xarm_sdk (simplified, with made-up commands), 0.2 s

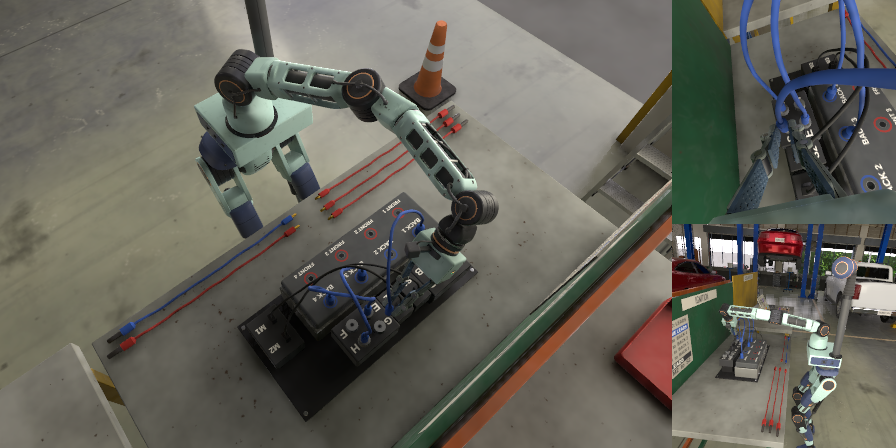R 699 -66 229, 0 -60 -80, -100 2 -1, 16. Base. Camera 881 -370 1161, -39 31 -87, 63 78 -1
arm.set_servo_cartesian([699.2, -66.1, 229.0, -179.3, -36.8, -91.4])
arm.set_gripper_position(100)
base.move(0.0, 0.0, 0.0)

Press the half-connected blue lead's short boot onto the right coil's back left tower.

arm.set_servo_cartesian([699.6, -77.6, 210.3, -179.1, -37.5, -92.0])
arm.set_gripper_position(44)
base.move(-0.2, 0.1, 0.0)
